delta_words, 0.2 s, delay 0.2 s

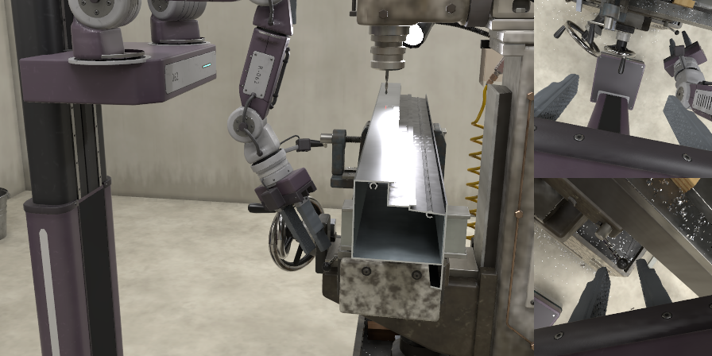R 88 452 1133, 48 87 -10, 57 -40 -72, 36. L 36 48 1331, 0 100 0, -20 0 -98, 110. Camera 1326, 0 27 96, 100 1 0

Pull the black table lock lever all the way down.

R right 14 down 33 near 7 tipnear 5 ccw 8 tipright 2 L right 0
